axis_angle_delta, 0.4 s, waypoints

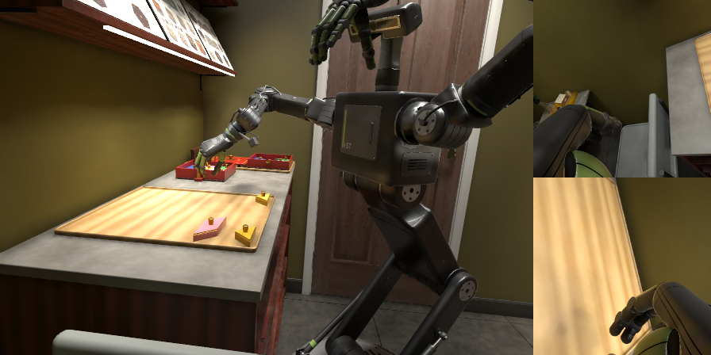R 456 -312 959, 7 -40 -91, 99 12 2, 18, tips 15 30 124, 24 63 125, 6 63 125, -10 40 66, -21 40 59. L 343 254 1275, 0 0 -100, -100 0 0, 96, tips 15 12 123, 21 -106 124, 4 -106 125, -13 -107 122, -28 -104 102. Base. Camera 705 789 1196, -38 -90 -22, -93 38 4

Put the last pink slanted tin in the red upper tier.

right position: 4.3 15.9 0.0; rotation: -0.21 -0.03 0.98 22.3; gripper: 1.8; thumb: 0.0 0.0 0.0; index: 0.0 0.0 0.0; middle: 0.0 0.0 0.0; ring: 0.0 0.0 -0.1; little: 0.0 0.0 -0.1
left position: 0.1 0.1 0.0
base: 0.0 0.0 0.0
